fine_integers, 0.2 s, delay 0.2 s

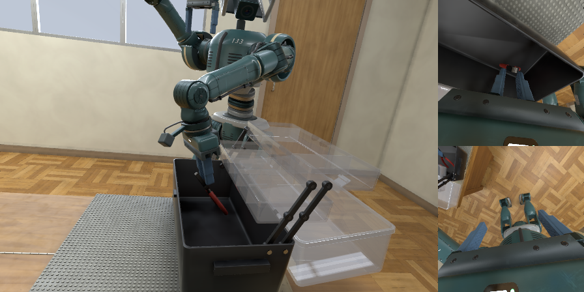R 289 12 505, 0 0 -100, 0 -100 0, 110. L 571 345 128, -25 12 -96, -40 -92 -1, 23. Camera 1053 739 401, -76 -58 -29, -63 77 11
28875,1169,50451,-31401,-2,-9,11000,57136,34536,12776,-29856,6199,4238,2326

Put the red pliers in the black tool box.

28852,1157,50460,-31400,6,-16,11000,57561,34339,11950,-29826,6634,3972,0
